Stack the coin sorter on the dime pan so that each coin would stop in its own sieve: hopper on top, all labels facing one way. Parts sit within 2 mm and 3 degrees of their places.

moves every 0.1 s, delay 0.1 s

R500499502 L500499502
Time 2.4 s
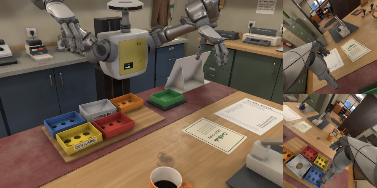C524 R434544450500600501566501425104t509490633i525612635m507613635r489613631e376506542 L570569490500600500434500575104t509510633i525388635m506387635r489387631e590537586

R500497502 L500497502
R500491502e501493497 L500491502e499493498
R500483502e501484497 L500484501e499485498
R500477502e501478497 L500477502e499479498
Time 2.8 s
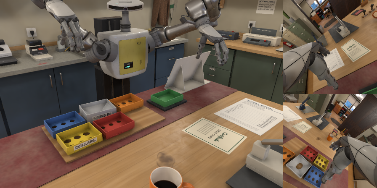C524 R434542450500600502566501425104t509490633i525612635m507613635r489613631e376505542 L570566490500600500434500575104t509510633i525388635m506387635r489387631e590536586

R500472502e502477497 L500472502e498477498
R500472502e502477497 L500472502e498477498
R500474502e502477497 L500475502e498478498
R500478502e501478497 L500478502e499480498
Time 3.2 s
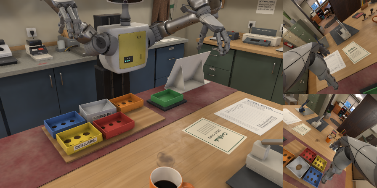C524 R434531450500600501566501425104t509490633i525612635m507613635r489613631e377495542 L570556490500600500434500575104t509510633i525388635m506387635r489387631e590526586

R500477502e501478497 L500477501e499479498
R500477502e501478497 L500477501e499479498
R500477502e501478497 L500478502e499479499
R500478502e501479497 L500478502e500480499
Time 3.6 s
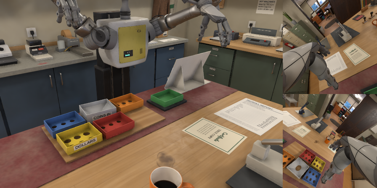C524 R434522450500600502566501425104t509490633i525612635m507613635r489613631e377486542 L570546490500600500434500575104t509510633i525388635m506387635r489387631e590517586

R501478502e501479497 L500479502e500480499
R501483502e500480497 L500483502e501482498
R500490502e499486497 L500490502e501489498
hold
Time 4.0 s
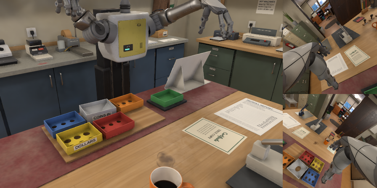C524 R434514450500600501566501425104t509490633i525612635m507613635r489613631e376477542 L570539490500600500434500575104t509510633i525388635m506387635r489387631e590508586

hold
hold
hold
R500498502
Rt500498500i500503499m500501500
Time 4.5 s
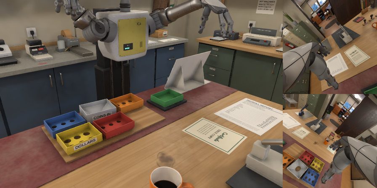C524 R434514450500600502566501425104t509490633i525612635m507613635r489613631e376476542 L570539490500600500434500575104t509510633i525388635m506387635r489387631e590507586

Rt499491496i500512494m500507496r500503499
Rt498481490i500522486m500514491r500512493
Rt498476485i500525480m500521485r500520487
Rt498481487i500517484m500519484r500521484
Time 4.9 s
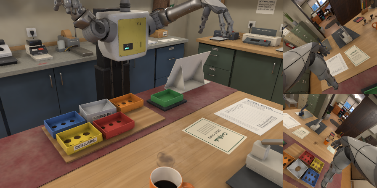C524 R434514450500600502566501425104t507476626i525629627m507623629r489621627e376476542 L570539490500600500434500575104t509510633i525388635m506387635r489387631e590507586

Rt499489491i500510489r500517485
Rm500509492
Rm500505496r500505494
Ri500499501m500501500r500499500
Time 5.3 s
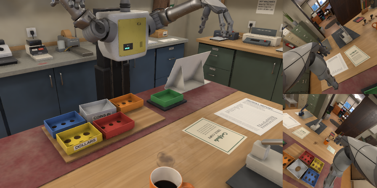C524 R434514450500600501566501425104t506461615i525642612m507640615r488641611e376476542 L570539490500600500434500575104t509510633i525388635m506387635r489387631e590507586

R503507501500495500500t500502501i500495505m500495505r500495505e493509488 L505495502
R508519500500488500500t501506504i500492508m500491508r500492509e483523475 L513488502
R513533497500478500500t501508508i500490509m500490509r500490509e479535461 L523480501
R517542493500468500500t501511509i500489509m500489509r500489509 L532475501
